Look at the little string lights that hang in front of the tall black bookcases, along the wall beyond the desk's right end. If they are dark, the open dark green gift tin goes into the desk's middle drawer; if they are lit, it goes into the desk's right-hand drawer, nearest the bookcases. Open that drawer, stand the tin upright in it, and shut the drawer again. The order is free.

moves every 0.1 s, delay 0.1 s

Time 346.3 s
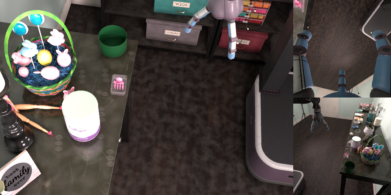C558 R557709432500600500599500486142t500418647i571541647m429541647e581648438

hold
R500501500
R500503500
R500507500e500507500
R500511500e500511500
R500515500e500515500
R500518500e500518500
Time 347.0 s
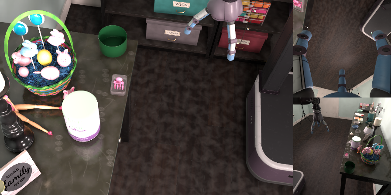C558 R557712432500600500599500486142t500418647i571541647m429541647e581651438

R500522500e500521500
R500525500e500524500
R500529500e500526500
R500532500e500526500
R500532500e500526500
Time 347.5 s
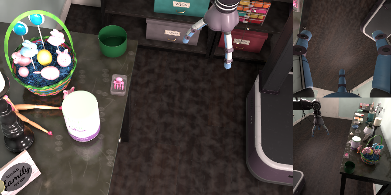C558 R557723432500600500599500486142t500418647i571541647m429541647e581663438

R500532500e500526500
R500533500e500526500
R500532499e500526500
R500533499e500526500
R500533500e500526500
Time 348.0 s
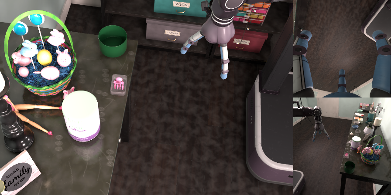C558 R557734432500600500599500486142t500418647i571541647m429541647e581673438

R500533500e500526500
R500533500e500526500
R500533500e500526500
R500533500e500526500
R500532500e500526500
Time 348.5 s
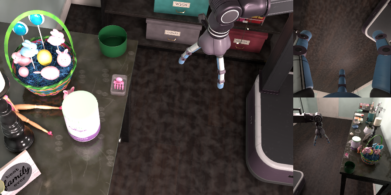C558 R557747432500600500599500486142t500418647i571541647m429541647e581685438

R500532500e500526500
R500532500e500526500
R500533500e500526500
R500533500e500526500
R500532500e500526500
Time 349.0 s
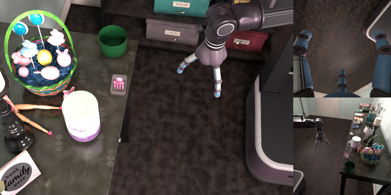C558 R557761432500600500599500486142t500418647i571541647m429541647e581700438

R500532500e500526500
R500532500e500526500
R500532500e500526500
R500532500e500526500
R500533500e500526500
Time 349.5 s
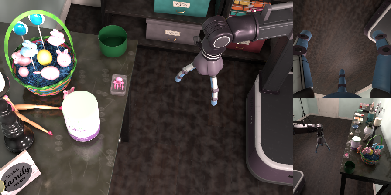C558 R557773432500600500599500486142t500418647i571541647m429541647e581713438

R500532500e500526500
R500533500e500526500
R500533500e500526500
R500533500e500526500
R500532500e500526500
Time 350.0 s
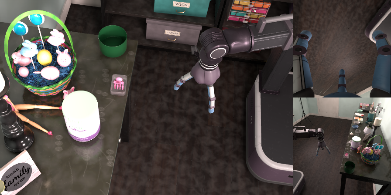C558 R557784432500600500599500486142t500418647i571541647m429541647e581723438

R500532500e500526500
R500533500e500526500
R500532500e500526500
R500532500e500526500
R500530500e500526500
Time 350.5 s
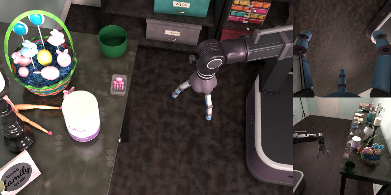C558 R557798432500600500599500486142t500418647i571541647m429541647e581738438

R500527500e500526500
R500522500e500522500
R500516499e500516500
R500510499e500510500
R500506500e500506500
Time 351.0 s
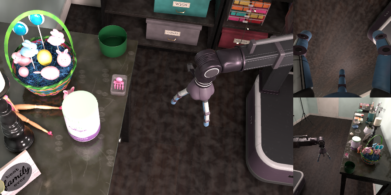C558 R557808432500600500599500486142t500418647i571541647m429541647e581746438

hold
hold
hold
R497500497499506497500t500504500i496498500m504498500
R492499494499513495500t500510500i492495500m508495500
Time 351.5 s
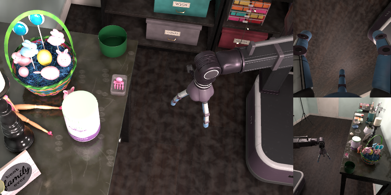C558 R557809432501600500599499484142t500419647i570540647m430540647e581748438

R487499492498520492500t500512500i490494500m510494500
R484498490496524489500t500510500i491495500m509495500
R483497489494527488500t500507500i491495500m509495500
R482496489493529488500t500505500i491495500m509495500
R482495490493529489500t500505500i491495500m509495500
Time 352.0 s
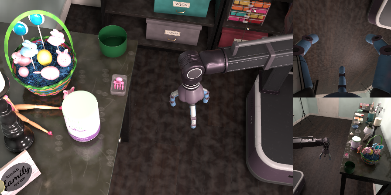C558 R551808428514599492587484453115t500434647i556532647m444532647e569748438

R481494490492529490500t500506500i491495500m509495500
R482493489491529491500t500507500i491495500m509495500
R482492490489529492500t500508500i491495500m509495500
R483490490488529493500t500508500i490494500m510494500
R482489490488529494500t500508500i490494500m510494500
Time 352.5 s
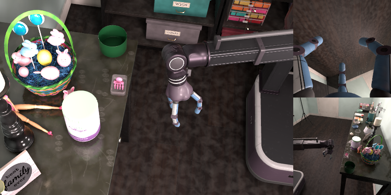C558 R542804421520592467548461421085t500445647i542524647m458524647e555748446

R483488490488529495500t500508500i490494500m510494500
R483487491488529496500t500508500i489494500m511494500
R484486491487529498500t500511500i490494500m510494500
R484485490487529499500t500512499i495497499m505497499
R485485489487529500500t500513499i496498499m504498499
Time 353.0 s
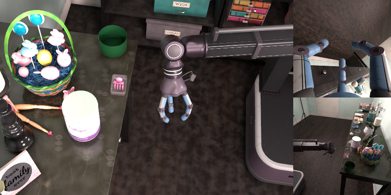C558 R535799416507583445510445417056t500458647i528516647m472516647e555748452

R486484488487529501500t500503499i495497498m505497498
R486483489487529503500t500508498i485492495m515492495
R485481490487529504500t500503500i500500501m500500501
R484481490488529505500t500503501m496502502
R484480489488529506500t500500501i504502502m496502502
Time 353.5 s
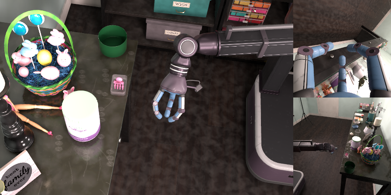C558 R527791411476570433476429434036t500469646i520512645m480512645e565748455

R485479488489529507500t500501501i503502501m497502501
R486479487490529508500i502501500
R486479487491530509500t500501500m498501500
R485479487492530510500
R485479487493529510500
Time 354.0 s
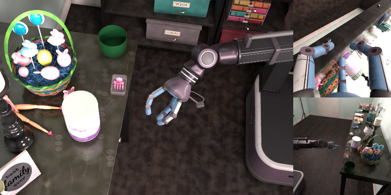C558 R519781405438555443459416463043t500470647i525515647m475515647e580748446

R486479487494527510500
R488480489495524510500
R489483490497520509500
R490486492498518507500
R490487492498517507500
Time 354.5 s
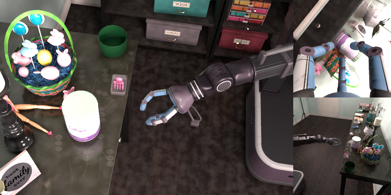C558 R512772400414540469462408486044t500470647i526515647m474515647e588748429

R491486492498517507500
R490486491498517507500
R490486492499517507500
R489485491500518508500
R488484490500519508500
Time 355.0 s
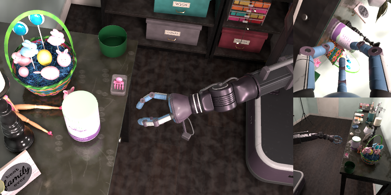C558 R507766397405530492470405497044t500470647i526515647m474515647e589748414

R489485491500517508500
R492488494500513506500
R496492497500508504500
hold
hold
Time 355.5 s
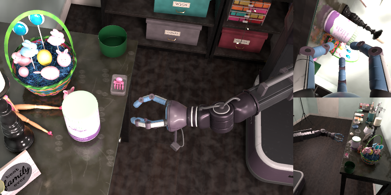C558 R504761394403521513479402503044t500470647i526515647m474515647e585748399

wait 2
R500502500
R500507500e500507500
R500513500e500513500
R500520500e500519500
R500526500e500523500
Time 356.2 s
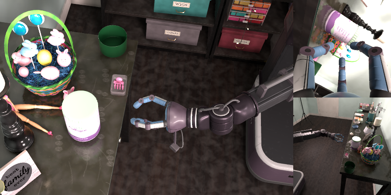C558 R504764394403521513479402503044t500470647i526515647m474515647e585752398

R500531500e499526500
R500532500e499526500
R500531500e499526500
R500529500e500526500
R500529500e500526500
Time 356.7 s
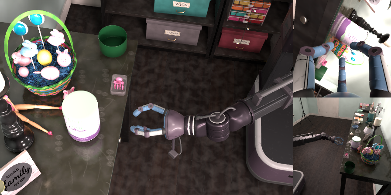C558 R504776394403523513478403503044t500470647i526515647m474515647e585762399

R500528500e500526500
R500528500e500526500
R500529500e500526500
R500528500e500526500
R500528500e500526500
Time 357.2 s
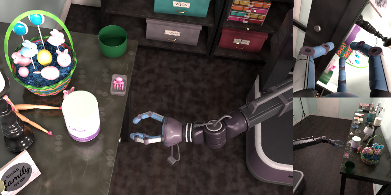C558 R504790394404523513477403503044t500470647i526515647m474515647e585777399

R500528500e500526500
R500529500e500526500
R500528500e500526500
R500528500e500526500
R500526500e500526500
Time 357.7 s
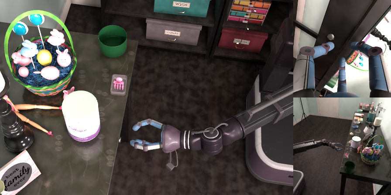C558 R504801394403523513478403503044t500470647i526515647m474515647e585787399

R500521500e501525500
R500515500e501518499
hold
hold
hold
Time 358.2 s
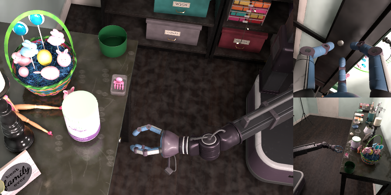C558 R504809394403521513479402503044t500470647i526515647m474515647e585796399

hold
hold
R490504504500500498500
R479507507500500496500
R471509509499500495500
R470508509499500496500
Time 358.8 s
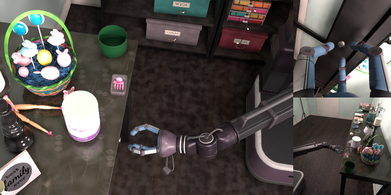C558 R499811396404524513476403503044t500470647i526515647m474515647e578796400

R474506507499500497500
R480504504500500498500
R489502502
R496501501
hold
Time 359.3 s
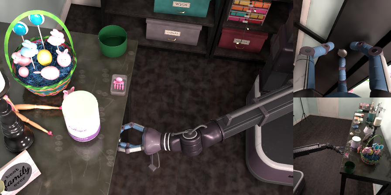C558 R489813398405527513473404504043t500470647i525515646m474515646e570796401

hold
Rt500505500i496498500m504498500
hold
Rt500505500i496498500m504498500
Rt500505500i496498500m504498500
Rt500505500i496498500m504498500
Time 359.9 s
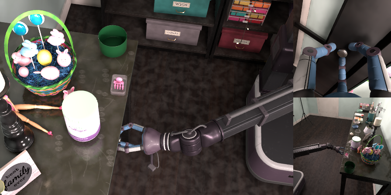C558 R489813398405528513473404504033t500476647i521512646m479512646e570796401

Rt500505500i496498500m504498500
Rt500505500i496497500m504498500
Rt500505500i496497500m504498500
Rt500505500i496497500m504498500
Rt500505500i496498500m500499500
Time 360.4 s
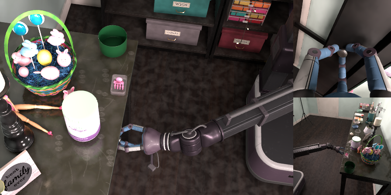C558 R489813398405528513473404504020t500484647i516509647m483510647e570796401

R500500500t500501499i499500499m501499499
Rt500509495i489494493m512493493
Rt500516490i479488486m523487486
Rt500517491i479488487m523487486
Rt500518490i478487485m523486485
Rt500520489i476486484m524485483
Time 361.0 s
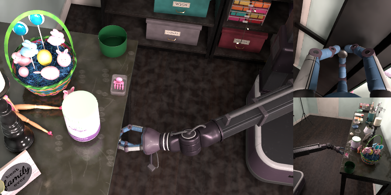C558 R489814398405528513472404504013t500487645i512507645m487508645e570796401

Rt500521488i475486482m525484482
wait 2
R511499498
R522499496
R536499493
R545499492
R554499490
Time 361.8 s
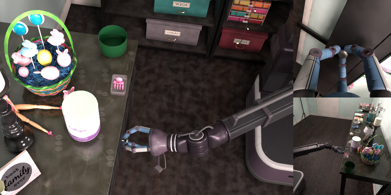C558 R499814397405528514472404504013t500487645i512507645m487509645e580796400

R559500489
R562500489
R563499489
R561499489m524483482
R557499490
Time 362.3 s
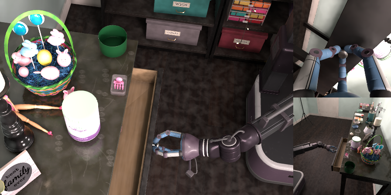C558 R524814393405527514473404504013t500487645i512507645m487509645e601797399

R549499491
R540499493
R530499495
R522499496
R513499498
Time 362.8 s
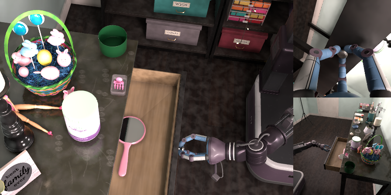C558 R545814390405527514473404504012t500487645i512506645m487508645e623797398

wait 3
Rt500511495i488493493m513491493
R502499500t500501500i500500501m501500500
R503499500t500499500i501501500m499501500
R504500500t500499499i501501500m499501500
R504500500t500499499i501501499m499501499
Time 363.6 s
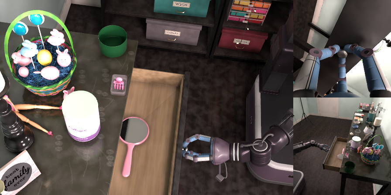C558 R546813390405527513473404504016t500484647i513507646m485508646e624797398

R506500499t500498499i501501499m498501499
R511500498t500490500i508505499m492504500
R517500497t500485500i514509499m486508500
R521499497t500482501i519512500m481511500
R520499497t500482501i517511501m483510501
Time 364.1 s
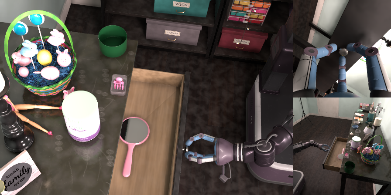C558 R550813389405527513473404504035t500475646i521512645m477513646e628797398

R513500498t500482501i515509501m485509501
Rt500481500i514508501m486508501
Rt500482500i515509500m485509500
Rt500482500i516509500m484509500
Rt500484500i516509500m484509500
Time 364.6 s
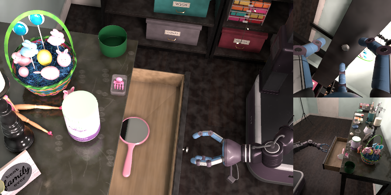C558 R556813389405527513473404504097t500443647i548528647m450529647e633797398

Rt500482500i516509500m484509500
Ri512507499
Rm495503499
Rt500497500
hold
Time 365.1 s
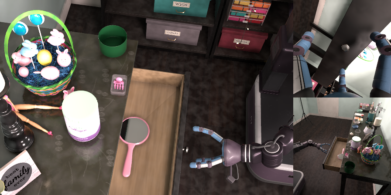C558 R556813389405527513473404504139t500423647i567539647m432539647e632797398

hold
R500498500
R500495500e500494500
R500491500e500490500
R500487500e500487500
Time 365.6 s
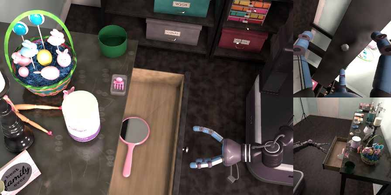C558 R556812389405527513473404504141t500421647i567539646m432539646e632795398

R500483500e500483500
R500479500e500479500
R500474499e501477500
R500470499e501475500
R500468500e501474500
